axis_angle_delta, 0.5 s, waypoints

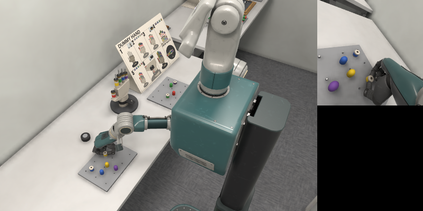R 474 20 772, 0 0 -100, 87 50 0, 5, tips 18 32 106, 18 60 107, 7 43 72, -10 40 64, -21 39 58. Base. Camera -84 516 1809, 35 -61 -71, -87 -50 0

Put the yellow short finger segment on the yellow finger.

position: 0.0 0.0 0.8; gripper: 0.0; thumb: -0.1 0.3 -0.1; index: 0.1 -0.5 -0.2; middle: 0.0 0.0 -0.6; ring: 0.0 0.0 -0.5; little: 0.0 0.0 -0.3
base: 0.0 0.0 0.0
